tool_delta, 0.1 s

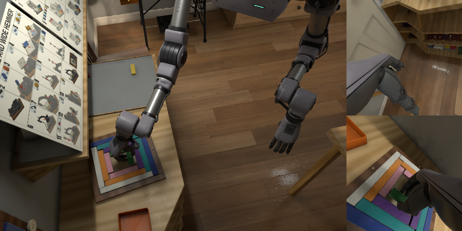R -217 1026 501, 31 95 11, -88 33 -34, 21, tips 16 28 124, 22 66 125, 5 63 125, -12 41 59, -27 39 54. L 416 966 557, 18 92 34, 44 -38 81, 96, tips 15 12 123, 26 -105 124, 5 -106 125, -16 -106 122, -40 -102 103. Base. Camera 1881, -2 82 57, 100 3 0

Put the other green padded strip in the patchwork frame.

R499500500500500499485t500505499i500499500m500496499r500500500l500500500 B500500500
